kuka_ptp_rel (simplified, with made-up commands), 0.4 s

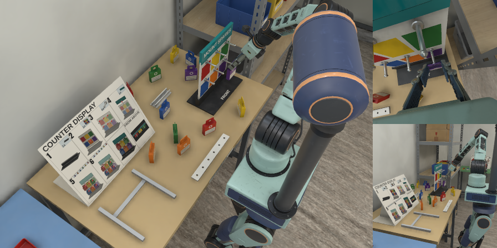R joints 93 43 39 104 1 26 -66, 384 -444 968, 49 -1 -87, -2 -100 0, 39. Torso joints 416. Base. Camera -75 672 2018, 34 -52 -79, -84 -55 0

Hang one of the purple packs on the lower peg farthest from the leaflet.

PTP_REL {A1 -3.86, A2 0.71, A3 -1.36, A4 -2.48, A5 -0.19, A6 0.24, A7 2.35}
GRIP(31.5)
